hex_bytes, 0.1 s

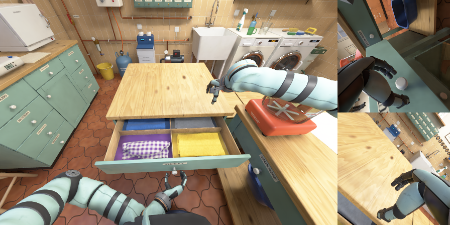R 200 333 412, -1 100 10, -6 -10 99, 57, tips 12 5 105, 18 74 106, 3 74 105. L 32 579 143, -4 42 90, -100 0 -5, 51, tips 13 -7 104, 18 -71 105, 3 -71 105. Base. Head -3 34. Camera 1285, 1 73 68, 100 -1 0

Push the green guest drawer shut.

8008008008008008004A28008008008008008008008008007FB7FE8288008008005D8800800800800800800800800800800800800800800
